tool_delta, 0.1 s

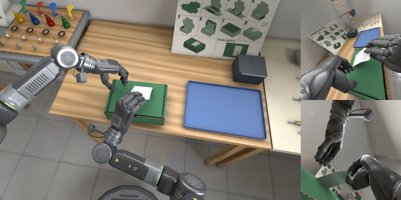R -55 583 316, 62 23 75, 0 -96 30, 7, tips 16 33 124, 21 56 125, 4 56 125, -12 51 120, -27 55 109. L -133 605 381, 19 97 -17, -88 9 -47, 30, tips 15 -24 124, 21 -69 125, 4 -69 125, -12 -70 122, -27 -72 110. Base. Camera 1528, -1 89 46, 100 1 0

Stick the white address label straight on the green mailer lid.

R499495498502500498501t500500500m500500500l500500500 L500500500500500500501t500500500i500500500m500500500r500500500l500500500 B500500500
